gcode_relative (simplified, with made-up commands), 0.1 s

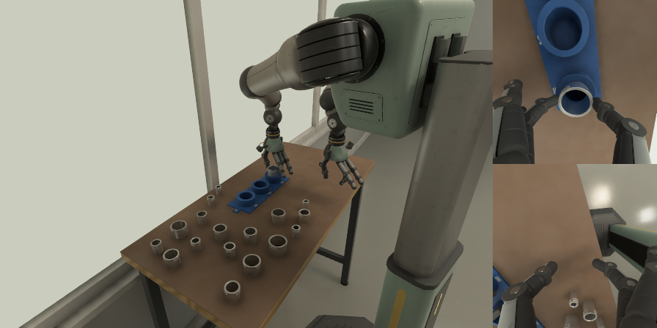R 283 -151 86, -2 0 -100, -100 1 2, 54, tips 0 -37 145, 23 103 129, 0 35 147, -23 103 129. L 540 -70 69, -2 1 -100, 100 0 -2, 48, tips 0 35 145, 23 -85 143, 0 -31 146, -23 -85 143. Base. Camera -272 716 645, 71 -55 -44, -63 -77 -5

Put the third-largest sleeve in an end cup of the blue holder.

T1 G91 G1 X0.0 Y0.0 Z0.0 A0.0 B0.0 C0.0 S53.8
T2 G91 G1 X0.2 Y0.1 Z-4.7 A0.0 B0.0 C0.0 S32.9
